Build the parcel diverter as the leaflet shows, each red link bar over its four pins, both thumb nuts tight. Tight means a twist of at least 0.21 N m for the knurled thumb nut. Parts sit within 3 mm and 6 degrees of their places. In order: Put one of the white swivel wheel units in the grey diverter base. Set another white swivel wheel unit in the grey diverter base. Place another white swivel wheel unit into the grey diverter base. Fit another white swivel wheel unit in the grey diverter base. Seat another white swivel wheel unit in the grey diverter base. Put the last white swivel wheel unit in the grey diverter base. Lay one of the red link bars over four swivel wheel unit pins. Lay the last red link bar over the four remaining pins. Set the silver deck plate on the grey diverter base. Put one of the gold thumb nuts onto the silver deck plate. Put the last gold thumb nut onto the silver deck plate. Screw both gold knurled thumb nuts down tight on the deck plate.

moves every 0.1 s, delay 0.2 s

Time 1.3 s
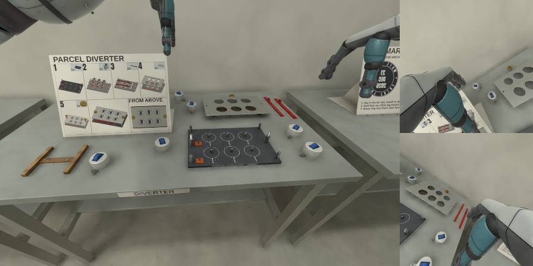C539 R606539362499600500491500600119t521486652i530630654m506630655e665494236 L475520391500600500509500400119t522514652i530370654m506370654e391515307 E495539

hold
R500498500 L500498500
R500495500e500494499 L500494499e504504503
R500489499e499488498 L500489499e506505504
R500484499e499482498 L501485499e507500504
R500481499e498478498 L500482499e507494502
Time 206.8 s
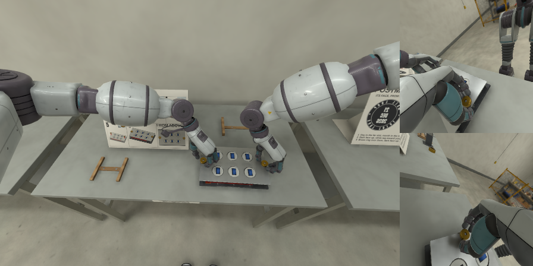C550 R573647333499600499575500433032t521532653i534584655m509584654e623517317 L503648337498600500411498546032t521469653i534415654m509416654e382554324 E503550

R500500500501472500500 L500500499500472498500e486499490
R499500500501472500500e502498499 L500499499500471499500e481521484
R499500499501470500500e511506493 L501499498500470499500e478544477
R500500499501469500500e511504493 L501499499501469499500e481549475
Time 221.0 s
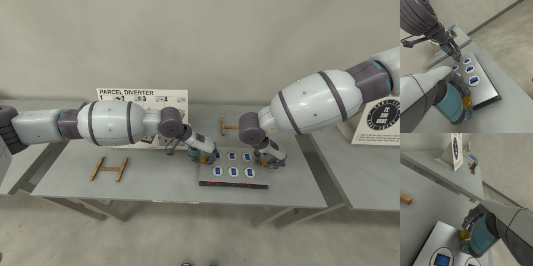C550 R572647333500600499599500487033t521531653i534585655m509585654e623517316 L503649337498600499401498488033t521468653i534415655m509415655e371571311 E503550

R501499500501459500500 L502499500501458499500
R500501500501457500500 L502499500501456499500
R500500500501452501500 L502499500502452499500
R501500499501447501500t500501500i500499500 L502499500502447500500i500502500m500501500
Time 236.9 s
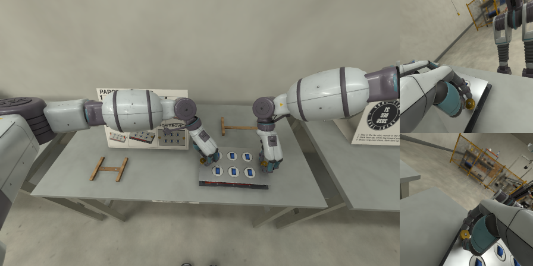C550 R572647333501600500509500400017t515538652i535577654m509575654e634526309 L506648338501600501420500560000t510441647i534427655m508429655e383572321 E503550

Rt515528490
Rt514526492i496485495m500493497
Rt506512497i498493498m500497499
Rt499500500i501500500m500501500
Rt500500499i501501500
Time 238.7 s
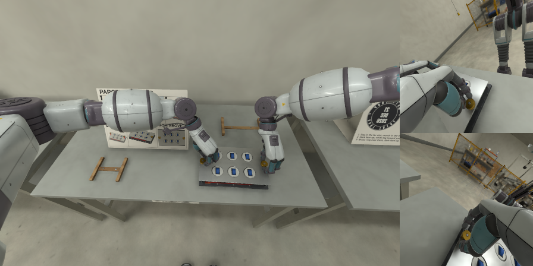C550 R573647334500600500508500400028t521533653i534582655m509582654e635526308 L506647337501600501420500560000t510441647i535427655m508429655e383572321 E503550

Rt500504499i500499500m500498499 Li495521492
Rt501517495i499493498m499491497
Rt503527491i498488496m499486495 Li496521492
hold
Rt503529490i498488496m499485494
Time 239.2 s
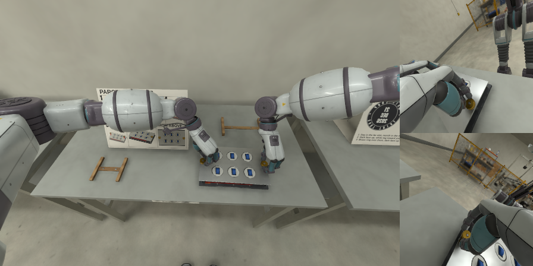C550 R573647334500600500508500400021t521537654i534576654m509580655e635526307 L506647337501600501420500560000t510441647i534427655m508429655e383572321 E503550

Rt503532488i498487495m499484493
Rt503533487m499483493 L496502501
Rt503532487m500484493
Ri497489496
Rt503531488
hold
R497499499500504500500t503533487i498488496m499483493
R495499499500509500500e501496499
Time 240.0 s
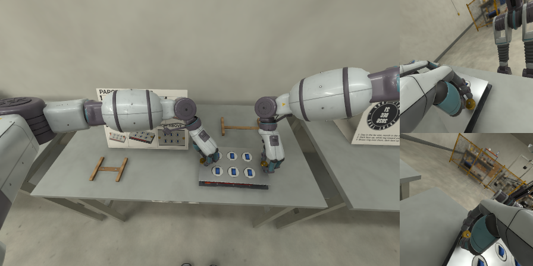C550 R574648334500600500508500400018t522538653i534574654m509580654e635526307 L506647337501600501420500560000t510440647i535428655m508429655e383572321 E503550

R495499499500513500500e499490499
R496499499500515500500e501491497
R496499499500515500500
R496499499500515500500i497488495m499481492 Lt514479491
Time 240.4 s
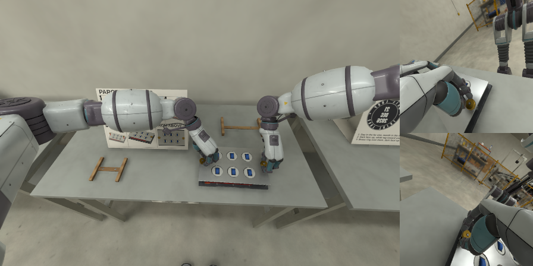C550 R573647333500600500495500400018t521538653i534573654m508580655e635525307 L505647337501600501420500560000t510440647i535429655m508428655e383572321 E503550

R496499499500513500500 Lm499520490
R496499500500509501500
R495499500500507501500t507534487i497491497 Li495520492
R495499500501506500500
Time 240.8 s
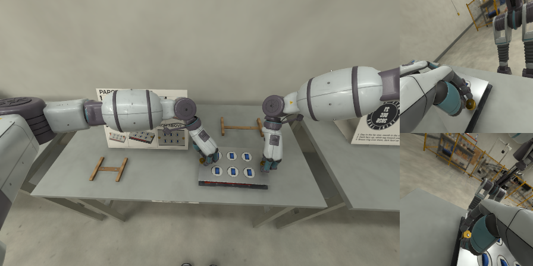C550 R573648333501600500477500403017t519538653i534572653m508580655e637524305 L505647338501600501420500560000t511440647i535429655m510428656e383572321 E503550

R495499500501506500500
R495499500500506500500 Lt514478490
R495499501500506501500
R495499501500506501500
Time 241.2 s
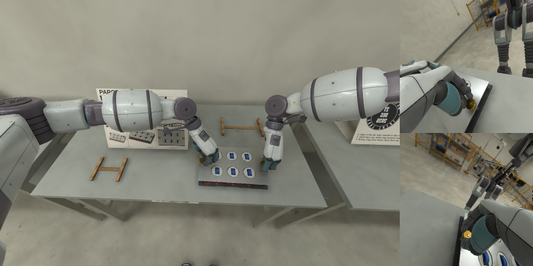C550 R573648333501600500470500405017t518539653i533571653m508581655e639524303 L506647338501600501420500560000t511440648i536429655m512428656e383572321 E503550

R494499501500506500500e501496499
R494499501500506500500t510533487i498491496m499479491e499493500
R494499501501506500500e499493500
R498500501500499500500e500501500 L498500501500500500500
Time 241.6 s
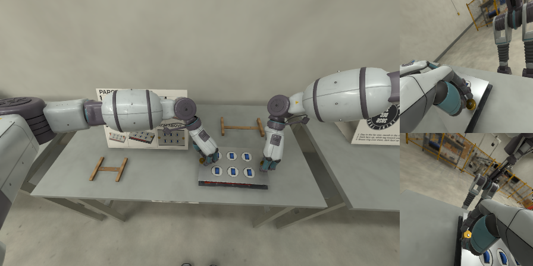C550 R573647333500600499464500407017t517539653i533571653m508581655e640524302 L505647337501600501420500560000t511440648i536429655m512428656e383571321 E503550

Re500504501
hold
Lm496521489
hold
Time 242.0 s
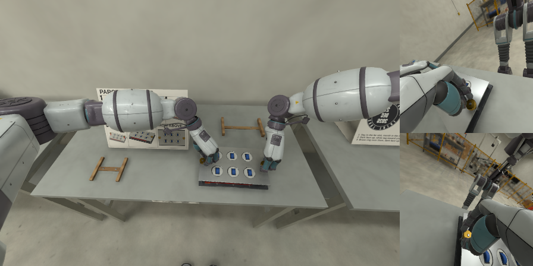C550 R574647333500600499465499406017t518539652i533571653m508581655e640523302 L506647337501600501420500560000t511440648i536430655m512429656e383572321 E503550

R499500500500500500500t510533487 Li494520492
Lt513477490
hold
hold
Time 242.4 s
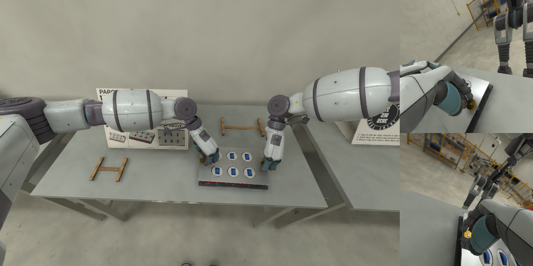C550 R574647333500600499466499406017t519539653i533571653m508581655e640523302 L506647337501600501420500560000t512441648i536430655m514429656e383572321 E503550

R499500500500500500500 Lt513476489
hold
Lm494520490
Lt513477489
Rt508528490i499493498m500482492
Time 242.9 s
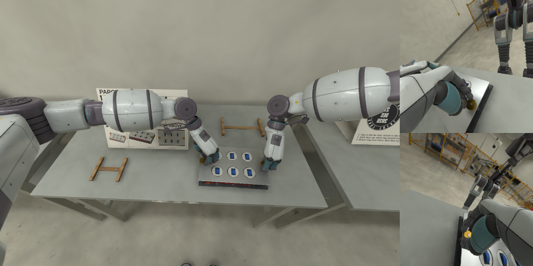C550 R574647333500600499467499406017t519539653i533571653m508581655e640523302 L506647337501600501420501560000t512441648i536431655m513429656e383572321 E503550

Rt504512497i499497499m500492497
Rt500499500i500501500m499500500 Lt513476489
Rm499500500 Lm494521489
Ri500501500m500501500
Rt501500500i500501500 Li494520492
Rt501499500i500502500m500502500 Lt513475489
Rt501494500i500508501m500506500
Rt502491500i500514501m500509500 Lm494522489
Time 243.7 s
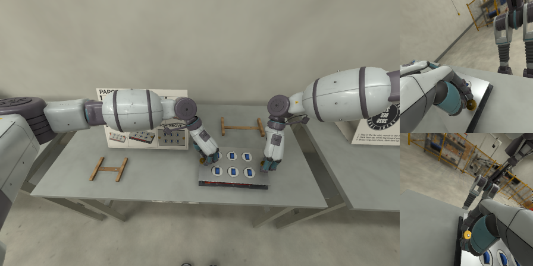C550 R574647333500600499466499406022t519536653i533574653m508583655e640523302 L506647337501600501420501560000t512441648i537431655m514429656e383572321 E503550

Rt501494500m501508499 Li493520491
Ri500506500m501505499 Li493519492m498524487
Ri500501500m501500499 Lm505520489
R499499501t501500500m500497500 L496501504t504494497i495515494m502503499
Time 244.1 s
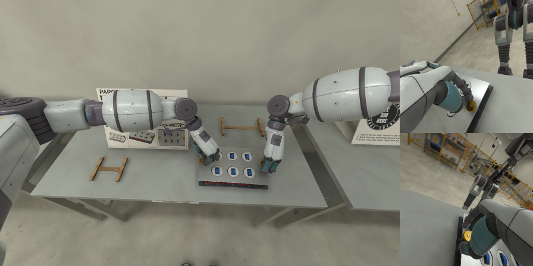C550 R574647333500600499466499406041t521528653i533587654m509592654e640523303 L506647337501600501420501560000t521428644i536434654m504441651e383572321 E503550

R499490501500502499500m500495500 L496491503i495517493m501503499
R499478501501502499500 L496478503m500503498
R503461500501501500500 L492460502t500502500i495511495m500497500
R509450498e515477475 L489448499t499522506i499495499m502482504e487473498
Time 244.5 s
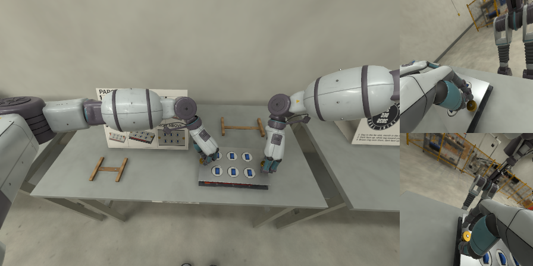C550 R574645333501600499464500407039t521528653i533587654m509589654e640522301 L506645337501600501420501560000t524427645i536434655m508446649e383571320 E503550

R517446498e519479470 L483445499t500533508i499483500m501474506e482470495
R522450498500500500500 L478449500t498542509i501480503m501467508e480473491
R520466499 L480465500t497542510i501483503e483483491
R513481500 L486479502t496527504i499490501e489489494
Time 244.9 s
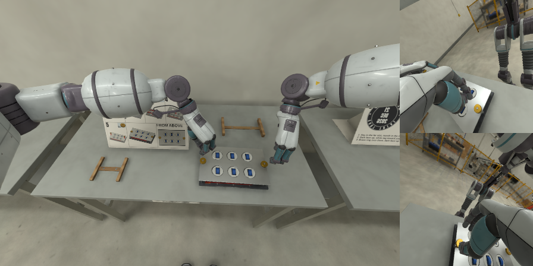C550 R579625333500600501464501407039t521528653i533587654m509588654e646513293 L501624338501600502420500560000t524431643i535428653m507441645e378561320 E503550

R506494500 L492494501
L497498502t500503500i499498499
Lt501501501
Lt501500501i499501499m501500500
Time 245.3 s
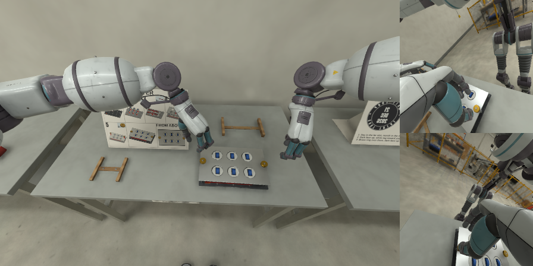C550 R583617332500600501464501407039t521528653i533587654m509588654e650510285 L495616337501600501420500560038t520471652i535412656m508412654e373556316 E503550

hold
R500500500 Li499500500
hold
hold
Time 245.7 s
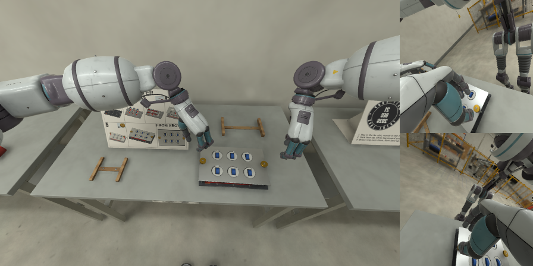C550 R583617332500600500464501407039t521528653i533587654m509588654e650510286 L495616338501600501420500560038t521471653i534413655m509412654e373556317 E503550

hold
hold
hold
hold
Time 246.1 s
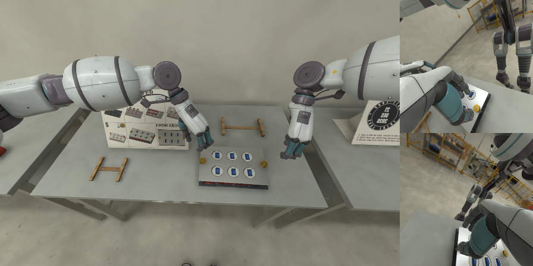C550 R583617332500600500464500407039t521528653i533587654m509588654e650510286 L495616338501600501420500560038t521471653i533413655m509412654e373556317 E503550

hold
hold
hold
hold
